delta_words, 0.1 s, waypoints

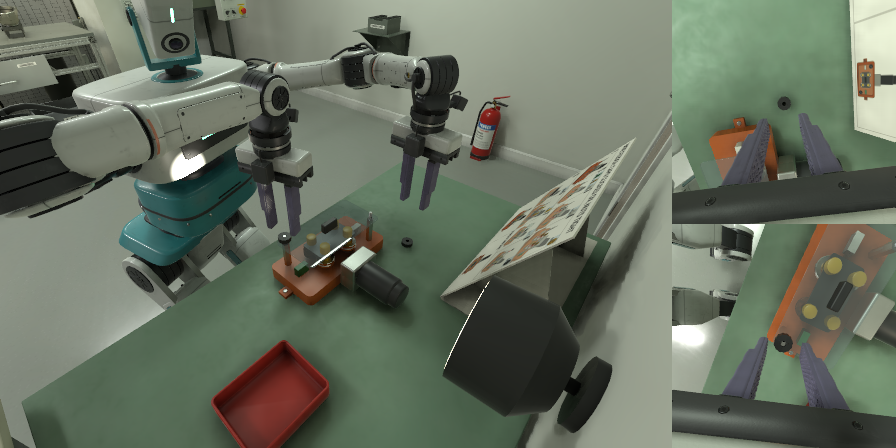R -110 432 523, 0 100 0, 90 0 -44, 44. L 170 433 611, 0 100 0, 71 0 -71, 40. Base. Camera 575, -1 64 77, 100 1 0

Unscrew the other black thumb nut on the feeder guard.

R down 28 close 6 L left 1 down 1 B500500500
